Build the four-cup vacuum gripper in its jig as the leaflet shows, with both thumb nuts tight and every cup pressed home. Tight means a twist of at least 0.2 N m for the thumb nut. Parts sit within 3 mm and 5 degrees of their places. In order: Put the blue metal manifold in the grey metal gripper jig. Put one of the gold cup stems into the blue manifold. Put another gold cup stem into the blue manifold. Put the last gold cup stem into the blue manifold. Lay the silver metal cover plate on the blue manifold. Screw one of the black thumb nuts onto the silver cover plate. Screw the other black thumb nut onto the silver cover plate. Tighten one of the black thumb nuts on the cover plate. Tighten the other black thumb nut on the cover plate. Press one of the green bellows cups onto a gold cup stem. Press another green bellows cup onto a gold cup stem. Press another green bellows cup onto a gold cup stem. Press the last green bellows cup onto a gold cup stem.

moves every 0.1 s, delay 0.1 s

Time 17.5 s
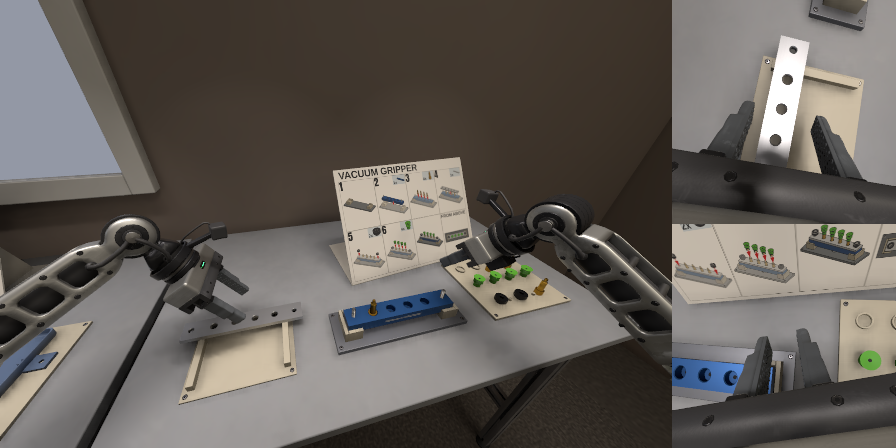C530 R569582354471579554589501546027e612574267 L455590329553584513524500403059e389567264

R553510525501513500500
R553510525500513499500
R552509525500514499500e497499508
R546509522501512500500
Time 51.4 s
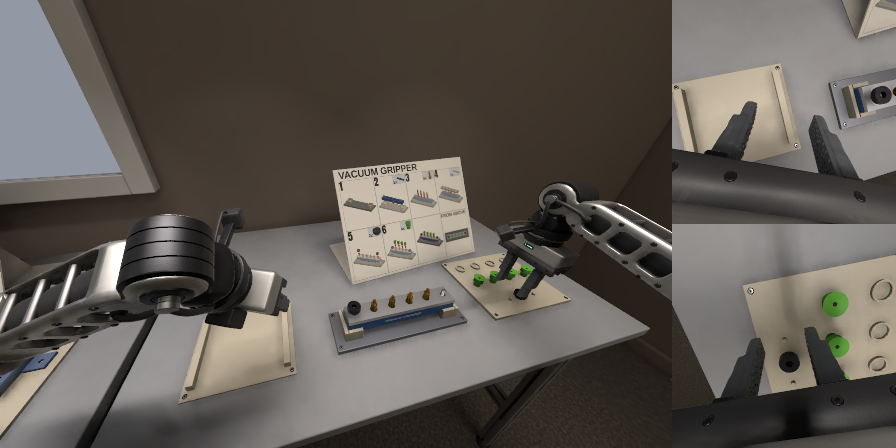C530 R604595345494600500470498595042e617556275 L472576318510585552598500481054e401558281

R524505505501494495500
R510502502
hold
hold
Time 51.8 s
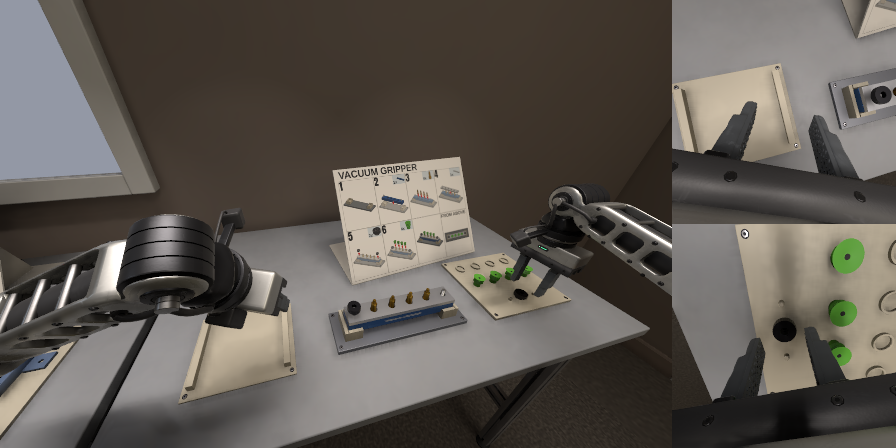C530 R612597346499600500463499593042e617554275 L472576318510585552598500481054e401558281

hold
hold
R500508501
R500516501499500499500
R499519500
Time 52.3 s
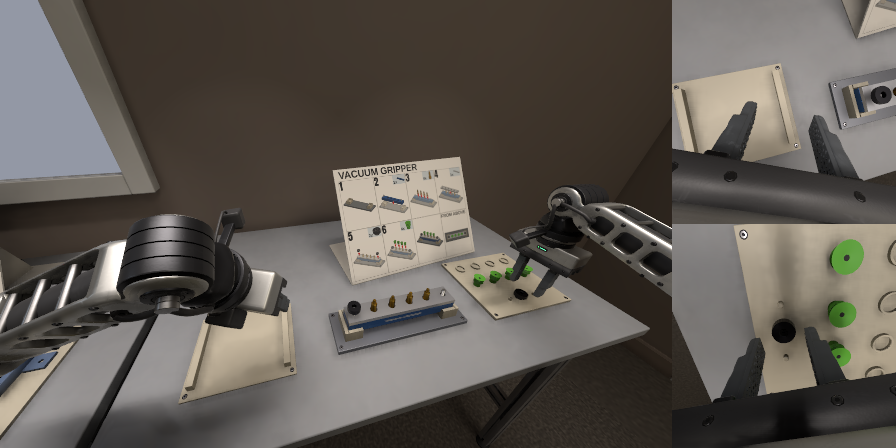C530 R612598347500600501464499593042e617555275 L472576318510585552598500481054e401558281

R499516500
R500510500
hold
hold
